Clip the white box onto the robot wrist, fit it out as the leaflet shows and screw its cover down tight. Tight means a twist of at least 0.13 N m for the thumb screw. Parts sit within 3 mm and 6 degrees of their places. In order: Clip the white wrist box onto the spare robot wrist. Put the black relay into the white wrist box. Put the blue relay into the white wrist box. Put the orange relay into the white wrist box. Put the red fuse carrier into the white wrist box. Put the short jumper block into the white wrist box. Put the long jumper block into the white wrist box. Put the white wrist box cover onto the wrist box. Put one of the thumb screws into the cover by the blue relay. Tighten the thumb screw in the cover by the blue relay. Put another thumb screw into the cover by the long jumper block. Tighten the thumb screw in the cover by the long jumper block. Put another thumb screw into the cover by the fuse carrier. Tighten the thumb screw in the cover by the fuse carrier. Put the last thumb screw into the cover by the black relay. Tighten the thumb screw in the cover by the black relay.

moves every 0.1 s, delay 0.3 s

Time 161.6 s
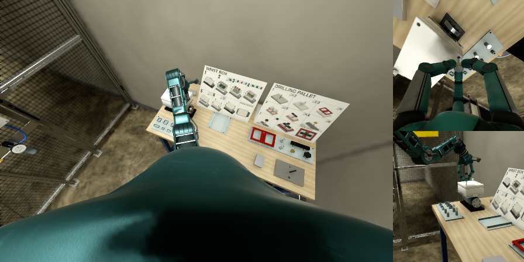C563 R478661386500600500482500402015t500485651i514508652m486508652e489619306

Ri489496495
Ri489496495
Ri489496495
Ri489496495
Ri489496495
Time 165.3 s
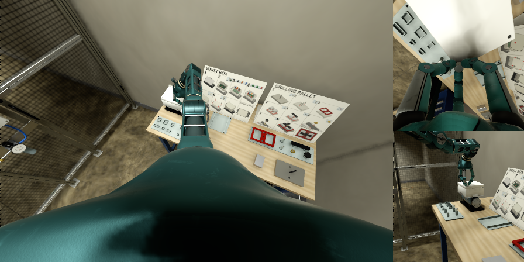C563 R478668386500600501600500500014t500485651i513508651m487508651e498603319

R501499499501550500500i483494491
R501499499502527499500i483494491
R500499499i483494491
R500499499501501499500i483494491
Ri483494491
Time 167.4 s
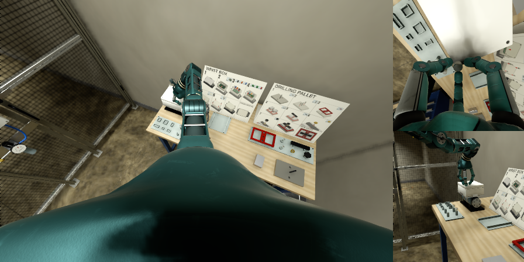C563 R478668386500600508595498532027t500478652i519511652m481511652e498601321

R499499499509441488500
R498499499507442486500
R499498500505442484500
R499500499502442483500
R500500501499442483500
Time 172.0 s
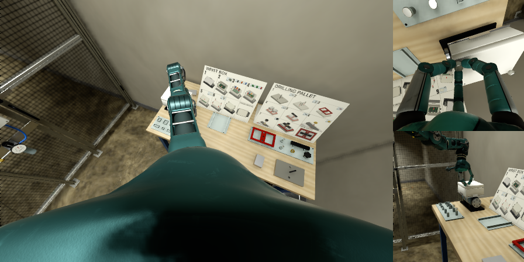C563 R478668386496596527472473592015t500485651i514508652m486508653e487596322

R501500501490559512500
R501499502487560509500
R500499502486560506500t500510495m515491491
R500500502488557504500
R501500501492554502500
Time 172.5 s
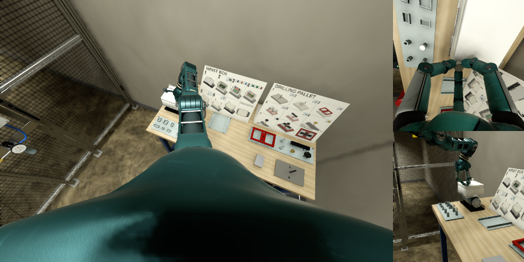C563 R478668386499598518570488570014t500485651i514508652m487508651e496597323

R501500500496555501500
R500500499499558500500
R501500499500560500500
R501500499501560500500
R500499499501546500500
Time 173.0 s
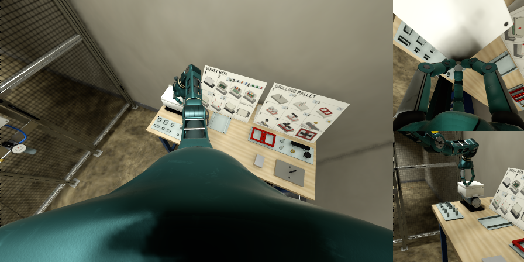C563 R478668386500600499598499478014t500485651i513508651m487508651e498608316

R500499499501523499500
hold
hold
R500499499t500507497i492496496m510494495
hold
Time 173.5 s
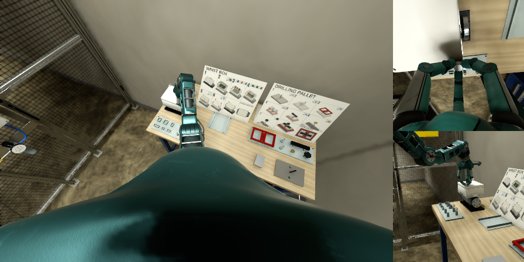C563 R478668386499600500549500413014t500485652i513508651m487508651e495620306

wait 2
R500499498
hold
Rt500509496i491495496m510493494
Rt500510495i490494494m512492493
Rt500507496i492495496m509494495
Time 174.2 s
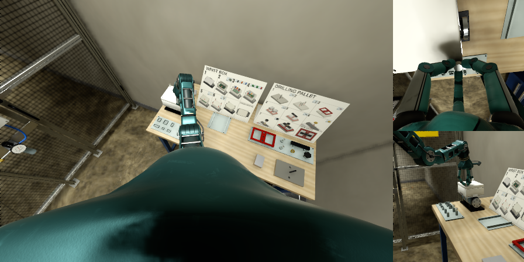C563 R478668386500600500549500413015t500484652i513508651m487508652e494620306

Rt500502499i498499499m503498499
R500499499500499500500t500499500i501500500m499500500
Rt500499500i501501500m499501500
R501500499500493500500t500498500i501501500m498501500
R501500499500473500500t500498500i502501500m498501500
R500500500499452500500t500496500i503502500m496502500
R500500501500442501500
R501499501500440501500
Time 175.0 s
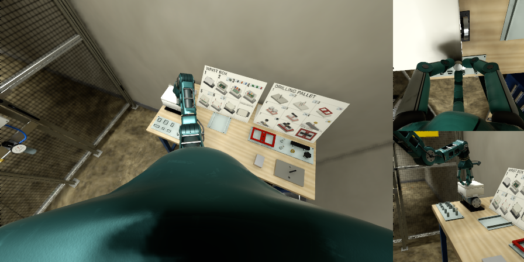C563 R478668386501600500556500417019t500481652i515509652m485509652e495620306

R502499500503440500500t500499500i502501500m498501500
R500498499506440500500
R500499498510440498500t500499500
R500499498513440496500i501501501m499501501
R499499498514441494500
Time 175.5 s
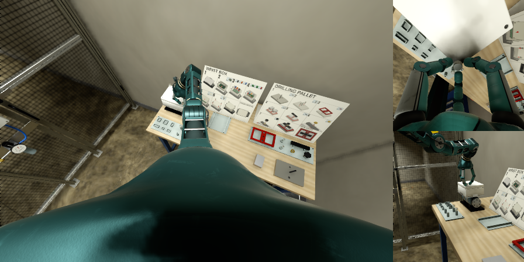C563 R479668386501600503600499505027t500478652i519511652m481511652e498606318

R498498498512441491500
R499499498509441488500
R499499499507442486500
R499499500505442485500
R499499500503442484500
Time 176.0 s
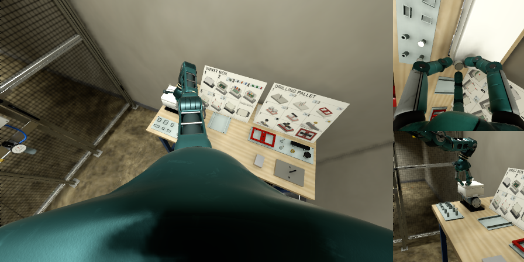C563 R478667386497597524544480587030t500477652i520512653m480512653e495598322

R500500501500442484500
R500501501498442484500
R500501502496441485500
R499501502493441486500
R499500503490440488500
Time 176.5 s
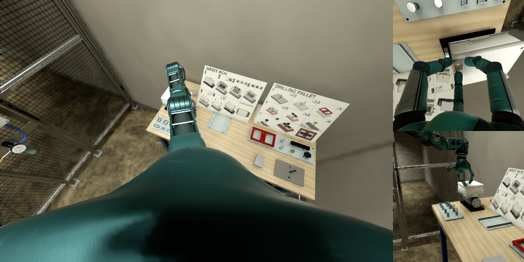C563 R478667385495597524443477579030t500477652i520512653m480512653e486597322

R499500503489440491500
R500501502491440493500
R500501501494440496500
R501501499497440498500
R501500499499440499500
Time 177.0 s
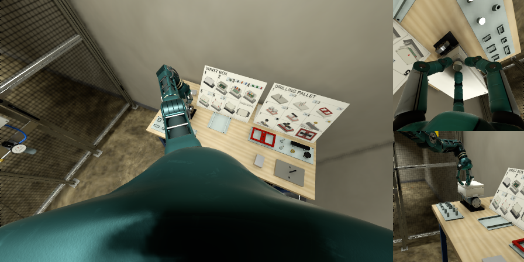C563 R478667386498600505401498489030t500477652i520512653m480512653e480599319

R501500499500440500500
R501500500501445500500
R501500501501466500500
R501500501501487500500
hold
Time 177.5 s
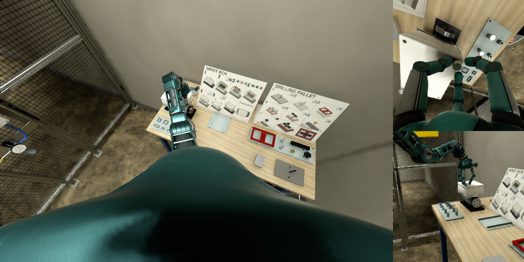C563 R478667386500600499462499408030t500477652i520512653m480512653e486618307

hold
hold
hold
R500501500
hold
hold
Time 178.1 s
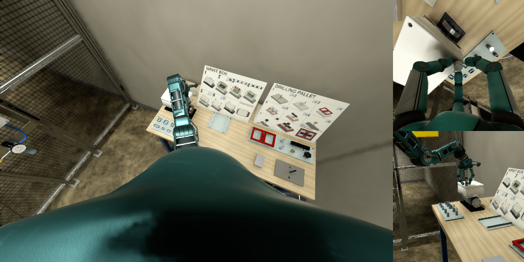C563 R478667386500600500482500402030t500477652i520512653m480512653e489621305

Ri499500500m501499500
Rt500505500i495497500m505497500
hold
Ri495497500m505497500
Rt500505500i495497499m505497499
Rt500501500i498499499m502499499
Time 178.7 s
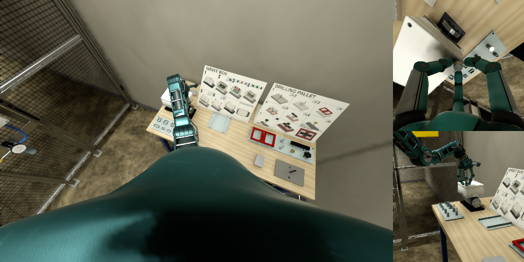C563 R478668386500600500481500402025t500479652i518510653m482510653e489621305

Rt500505498i493496497m507496496
Rt500509495i489493493m512493493
Rt500510494i487493492m514492492
R500500500499515500500t500510495i488493493
R500500500499538500500t500507496i491495495m510494494
R500500500500554500500t500507497m510494495
R500499500501560500500t500509496i490494494m511493493
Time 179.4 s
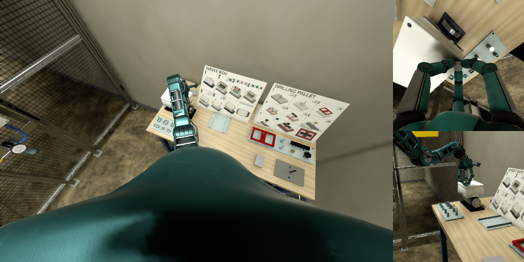C563 R478668386500600500481500402015t500483652i513507651m487508652e489621305

R501499500502561500500t500510496i488493494m513492493
R501500500504561501500t500512495i487492493m515491492
R501499499507560504500t500511495
R501500498511560507500i487492492
R502500498512560509500m515491491
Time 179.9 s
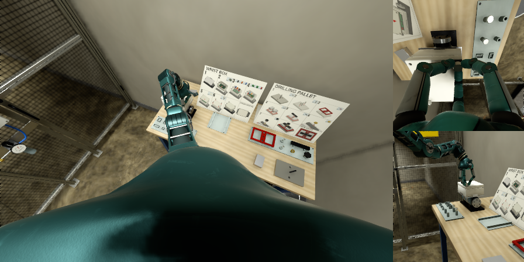C563 R478668386499600501413499452015t500483651i513507651m487508652e482609313

R502500498510560511500
R501499498507559514500
R501499498505559516500
R501499499502559516500m516490490
R501499499500558517500
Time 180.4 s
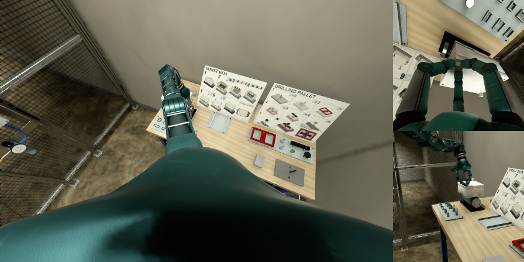C563 R478668386497598520416486552015t500484651i513507651m486508653e482597320

R501499500498558517500
R500499500495558516500
R500499501492559514500t500508497i485492491m516490490
R501500501490560513500
R500499501489560510500
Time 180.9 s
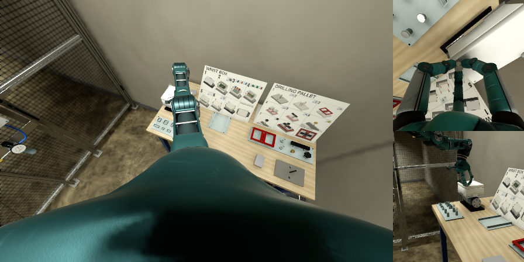C563 R479668385497596527507473596014t500485650i514508652m486508652e491597322

R500499502487560507500
R500499502488559505500
R500499501492556503500i484492491m514492492
R500500501496555502500
R500500500499557501500
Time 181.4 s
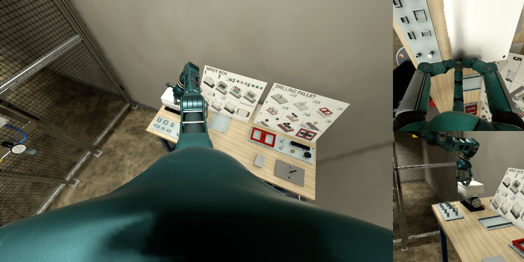C563 R479668386501600509591495542014t500484651i514508652m487507651e497597323

R500499499501560501500
R500499499502561500500
R500499499502552500500
R500499500502530500500t500510495i485493492
R501499500
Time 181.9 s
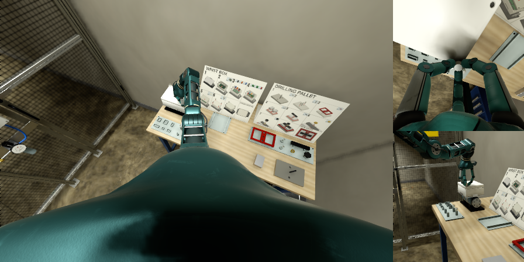C563 R479668386501600498584498445014t500484652i513508651m487507652e497615311

R500499500
hold
Rt500506497i491495495m509495495
Rt500501499i498499499m502499499
Rt500499500i501500500m499500500
R500500499500499500500t500498500i501501500m499501500
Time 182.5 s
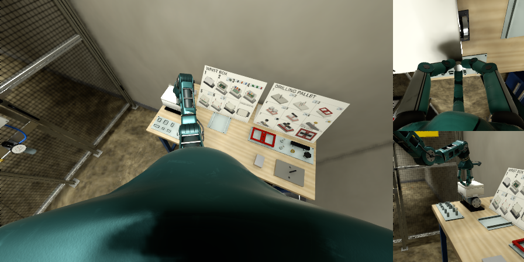C563 R478668386500600499549499413014t500484652i513508651m487507652e494620306

R500500499500489500500t500498500i501501500m499501500
R501500500500468500500t500498500i502501500m498501500
R501500501500450501500t500496500i503502500m497502500
R501500501500442501500
R500499501501440501500t500498500m497502500
R500499500504439500500i502501500
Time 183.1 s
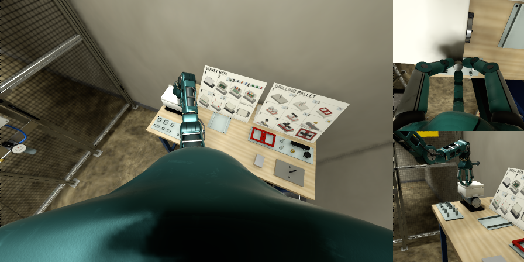C563 R479668386501600500572499431021t500480652i516509652m485509652e496619308

R500498499507439499500m498501500
R499499498511440498500
R499498498514440496500t500499500m499501500
R500499498514441493500i501501501
R500498498512441490500
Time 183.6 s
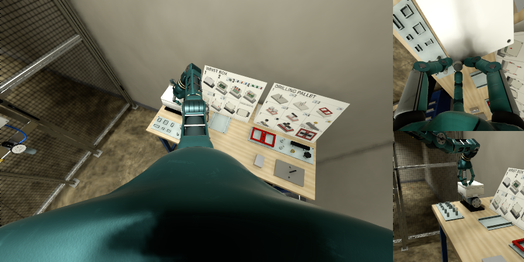C563 R479668386500600507595498530028t500477652i519511652m481511652e498601321

R499498499509442488500
R499499499507442486500
R499499500504442484500
R499500500502442483500
R499500501500442483500
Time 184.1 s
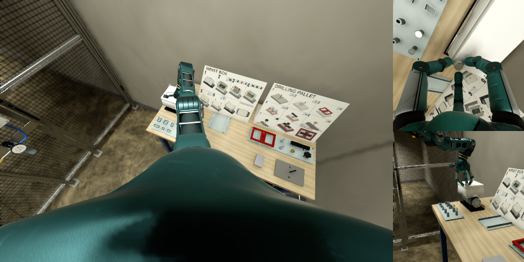C563 R478667386495596526520475595030t500477652i520512653m480511652e493598322

R500501501498442484500
R500501502495441485500
R500501502492441487500
R499501502489440489500
R499501502489440491500
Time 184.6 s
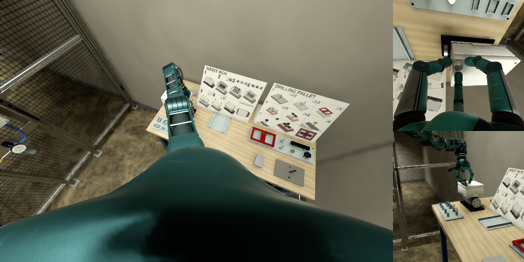C563 R478667386495597522424482562030t500477652i520512653m480511652e484597321

R499501502491441494500
R500501501494442496500
R501500500498442498500
R501500499500441500500
R501500499500440500500
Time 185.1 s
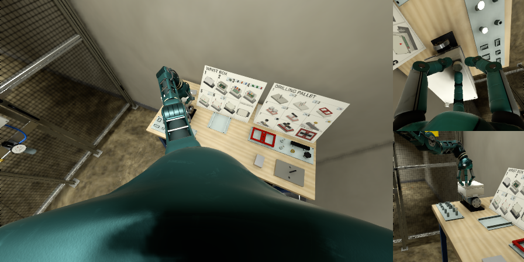C563 R478668386499600501407499464030t500477652i520512653m480511652e481603317

R501500500501447500500
R501500501501468500500
R501500501
hold
hold
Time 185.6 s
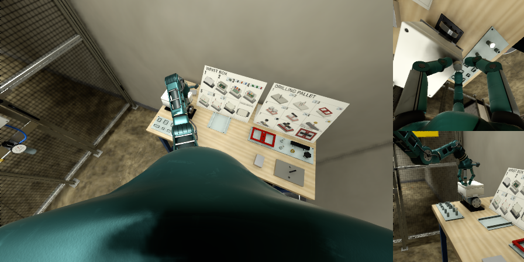C563 R478668386500600500478500403030t500477652i520512653m480511652e487620306

Rt500503501i496498500m502499501
Rt500509501i495497500m503498501
Rt500505500m504498500
Rt500506500i495497500m505497500
Rt500502499i498499499m503498499
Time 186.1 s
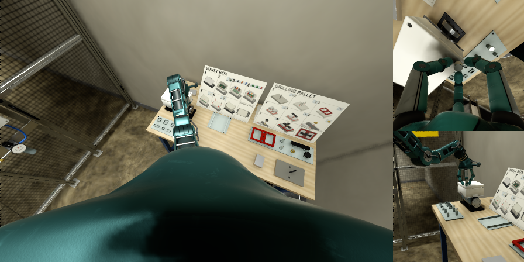C563 R478668386500600500481500402028t500478653i519511653m481511653e489620305

Rt500506498i495497497m505497498
Rt500510495i489494494m510494494
Rt500514493i484491491m515491491
R500500499500507500500
R499499499500528500500i486492492
R499499499500549500500
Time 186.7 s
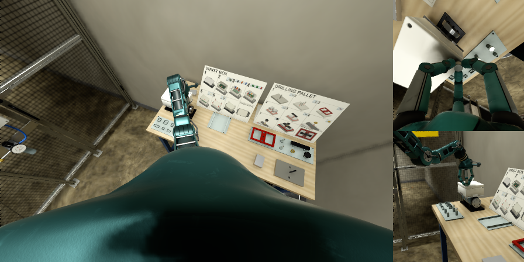C563 R478668386500600500481500402016t500484652i513508652m486508652e489620305

R499500499500559500500
R499499499501561500500
R499499499503561501500
R499499499506561503500
R500499498509560506500
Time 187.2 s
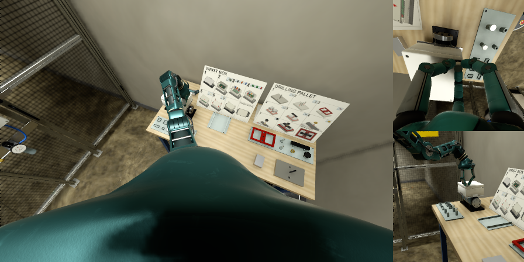C563 R478668386499600500424499435015t500484652i513507651m486508652e484614310

R500500498512560508500
R500500498511560510500
R500499498509560513500
R500499499505560515500i488493493m516490490
R501498500503559516500
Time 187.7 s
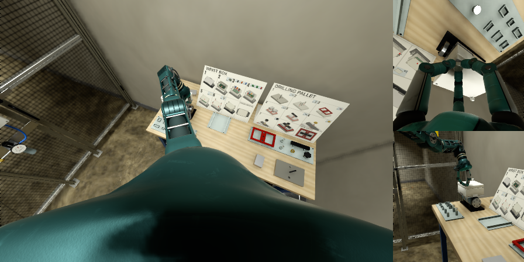C563 R478668386497598517407491535015t500485652i512507651m485509652e481599319

R501498500500558516500
R501499501498558516500
R501499501496558516500t500511495i486492492
R501499502494559515500
R502500502492559513500i484492491
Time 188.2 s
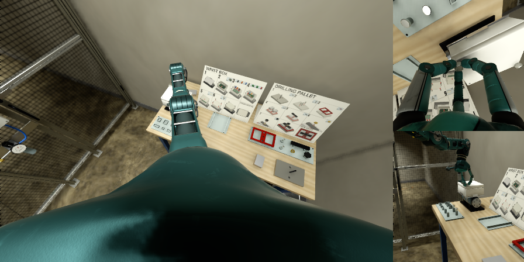C563 R478668385497596527488473595015t500486651i513508652m485509652e488597322

R502499503489560511500
R502499503487560508500
R502499503487560506500i484492490m514492492
R502500502490557503500
R502500501493555502500
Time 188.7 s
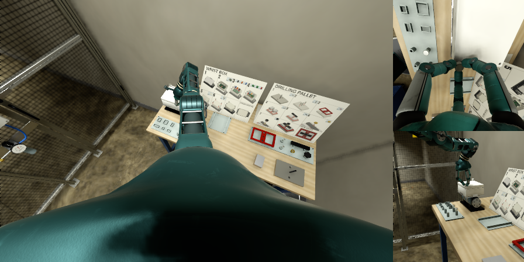C563 R478668386499599514581492557014t500486652i514508653m486508651e497597323

R502500500497556501500i485493492
R502500499500558500500
R502499499501560499500i484492492
R502499498501558500500i484492491m514493492
R502499499501539500500i484492491m514493492
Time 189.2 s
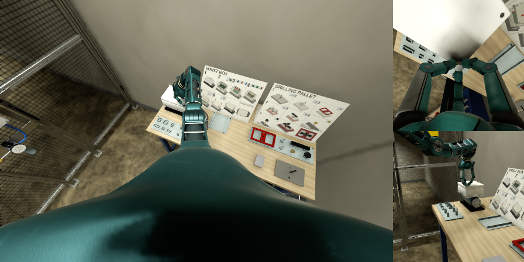C563 R478668386500600499592499462014t500486652i514508652m486508651e498609315

R501499498501517499500i484492491m514493492
R501499498501504499500i484492491m515493492
Ri484493491m515493492
R500499499500500500500i484493491m515493492
Ri484493491m515493492
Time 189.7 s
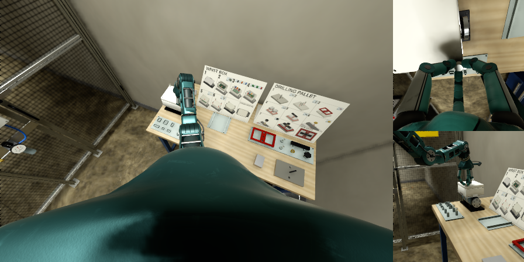C563 R478668386499600499549500413014t500485652i514508652m486508651e495620306

Ri485493492m515493492
Ri485493492m515493492
R500499499500500500500i484493492m515493492
Ri484493492m515493492
Ri485493492m515493492
Ri484493491m515494492
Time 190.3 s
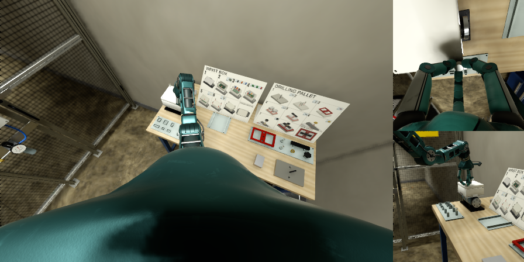C563 R478668386499600499548500412014t500486652i514508652m486508651e494620306

Ri484493491m515494492
R500499499501499499500t500506497i492496496m508497496
R501499498t500499500i500500501m501500500
R501499498501498498500i501500500m499500500
R501500498501498499500t500499500i501501500m499501500
R501500499501486499500t500499499i502501499m498501499
R501500499500465500500t500498500m497502500
R501500500500449500500t500494500i504502500m496502501
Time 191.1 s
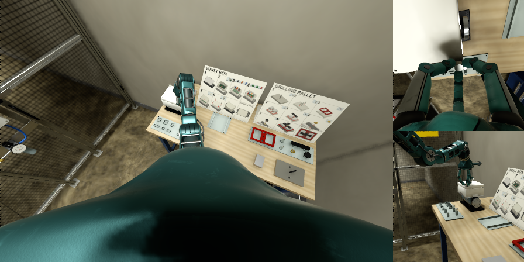C563 R478668386499600499549500413017t500484652i515509653m485508652e495620306

R501500501500443500500t500494500
R501499501501442500500m498501501
R500499501503442500500t500499500
R500499500506443499500m499501500
R500498498511443498500
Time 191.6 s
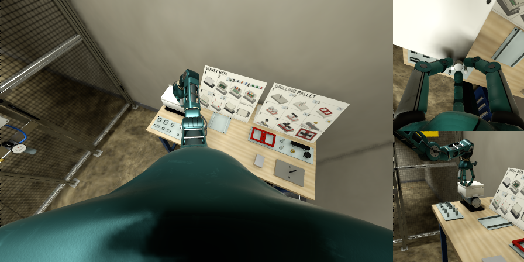C563 R478668386501600500591499458027t500478652i519511652m482511652e497613313

R500498497513443497500
R500499497513443494500
R499498499511443491500
R499499499509444489500
R499499500507444487500
